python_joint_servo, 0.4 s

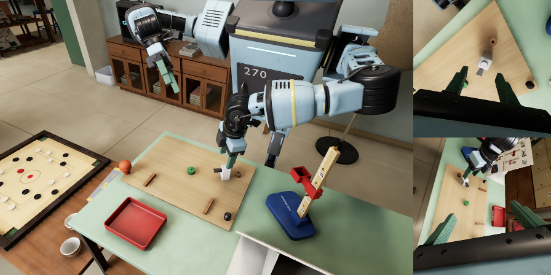R joints -20 97 55 131 114 -47 -79, 427 -243 305, 37 65 -66, 73 24 64, 110. L joints 122 10 -110 91 101 -66 -150, 463 -19 112, -7 -10 -99, 74 67 -12, 56. Torso joints 415. Base. Camera 986 136 638, -71 -31 -63, -44 90 4
right.servo_j([-0.355, 1.685, 0.960, 2.285, 1.990, -0.819, -1.372])
right.gripper.move(0.110)
left.servo_j([2.129, 0.179, -1.915, 1.597, 1.769, -1.159, -2.626])
left.gripper.move(0.056)
torso.move(0.415)
base.move(0.000, 0.000, 0.000)

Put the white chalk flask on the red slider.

right.servo_j([-0.361, 1.685, 0.955, 2.285, 1.987, -0.812, -1.376])
left.servo_j([2.133, 0.110, -1.961, 1.602, 1.685, -1.194, -2.686])
torso.move(0.417)
